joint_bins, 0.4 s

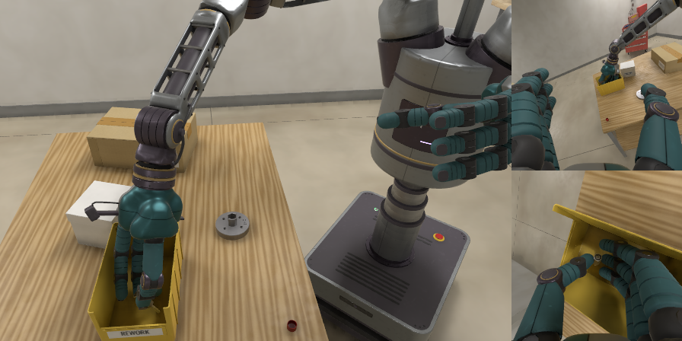R joints 30 78 40 55 112 -37 -45, 1010 -279 64, 43 15 -89, -39 -86 -34, 15, tips 0 -21 232, 37 18 234, 0 22 235, -37 18 234. L joints 11 28 -12 134 -74 -64 75, 673 90 439, 65 -74 -18, -74 -56 -36, 202, tips 0 120 232, 37 -117 234, 0 -117 234, -37 -117 234. Torso joints 206. Camera 1273 207 767, -64 -47 -60, -60 80 2

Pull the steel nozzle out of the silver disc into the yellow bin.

128 125 128 131 128 127 130 24 128 123 129 128 130 128 128 133 129 128 130 128 128 128 128 128 128 128 128 255 128 128 128 128 128 128 128 128 128 128 128 128 128
